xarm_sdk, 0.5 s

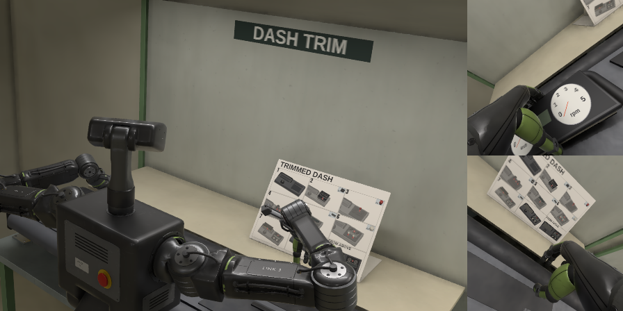R 439 -289 110, 0 0 -100, 100 0 0, 46, tips 15 16 124, 24 77 126, 7 77 125, -10 40 66, -21 39 59. L 364 408 51, 2 -5 -100, -100 0 -2, 96, tips 15 11 123, 21 -100 125, 4 -100 125, -12 -100 121, -28 -95 107. Base. Camera -781 -904 887, 76 56 -33, 61 -79 8
right.set_servo_cartesian([438.6, -288.5, 109.6, 180.0, 0.1, 89.9])
right.set_gripper_position(408)
right.move_thumb(15.0, 16.2, 124.3)
right.move_index(24.2, 77.3, 125.6)
right.move_middle(6.9, 77.3, 125.2)
right.move_ring(-9.8, 39.8, 65.5)
right.move_little(-21.1, 38.7, 59.1)
left.set_servo_cartesian([364.3, 408.4, 51.3, -179.0, -2.8, -90.1])
left.set_gripper_position(849)
left.move_thumb(15.1, 10.6, 123.5)
left.move_index(21.2, -100.2, 124.8)
left.move_middle(4.4, -100.4, 125.5)
left.move_ring(-12.3, -100.4, 121.4)
left.move_little(-27.8, -94.7, 107.2)
base.move(0.0, 0.0, 0.0)

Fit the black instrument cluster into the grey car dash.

right.set_servo_cartesian([438.8, -288.6, 109.5, 180.0, 0.1, 89.9])
right.set_gripper_position(410)
right.move_thumb(15.0, 16.3, 124.3)
right.move_middle(6.8, 77.6, 125.2)
right.move_ring(-9.9, 39.9, 65.2)
right.move_little(-21.2, 38.8, 58.7)
left.set_servo_cartesian([365.7, 402.9, 40.8, -179.8, 0.1, -90.1])
left.set_gripper_position(716)
left.move_thumb(14.8, -28.3, 126.4)
left.move_index(20.6, -79.1, 126.8)
left.move_middle(3.8, -87.8, 125.6)
left.move_ring(-11.9, -92.5, 122.3)
left.move_little(-27.5, -94.7, 106.8)
base.move(-0.2, 0.1, 0.0)
